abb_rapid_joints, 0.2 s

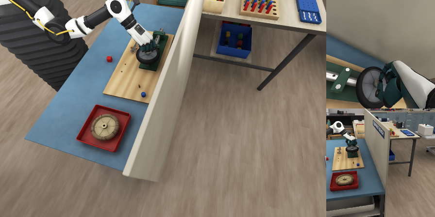R joints 29 21 82 -5 -81 42, 554 -447 112, 1 1 -100, 68 -73 0, 1, tips 18 36 105, 21 59 108, 7 45 63, -10 41 57, -21 40 52. Torso joints 360. Base. Camera 465 -1047 647, 12 44 -89, 96 -29 -2
MoveAbsJ [28.9,20.6,81.7,-5.3,-81.3,41.5], vmax, fine, tool0;
g_MoveTo 1.0;
Set_thumb [17.7,35.6,105.3];
Set_index [21.0,58.6,108.2];
Set_middle [6.7,44.6,63.4];
Set_ring [-9.8,40.8,57.5];
Set_little [-21.4,40.2,52.1];
Set_torso [360.2];
Set_base [0.0,0.0,0.0];

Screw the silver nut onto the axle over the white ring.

MoveAbsJ [36.9,14.3,68.7,-22.6,-91.0,66.9], vmax, fine, tool0;
g_MoveTo 0.0;
Set_thumb [19.7,44.6,101.4];
Set_index [21.2,46.9,100.9];
Set_middle [6.7,45.0,62.5];
Set_ring [-9.9,41.3,56.9];
Set_little [-21.2,40.6,51.8];
Set_base [0.0,-0.1,0.0];
